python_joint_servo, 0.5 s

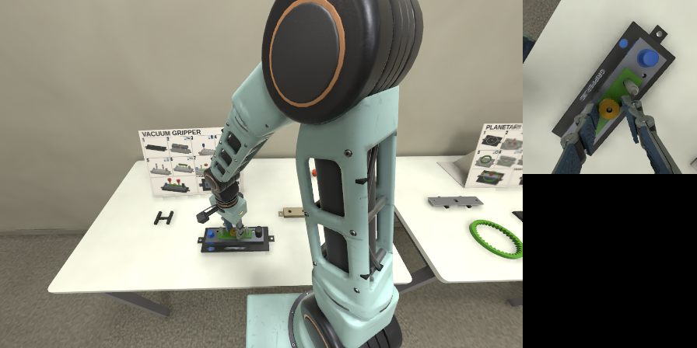R joints -23 20 16 130 -10 31 -95, 313 223 77, 0 0 -100, 61 79 0, 38. Torso joints 397. Base. Camera 1 133 675, 70 -2 -71, -2 -100 0
arm.servo_j([-0.407, 0.349, 0.287, 2.266, -0.181, 0.547, -1.655])
arm.gripper.move(0.038)
torso.move(0.397)
base.move(0.000, 0.000, 0.000)

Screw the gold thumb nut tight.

arm.gripper.move(0.026)
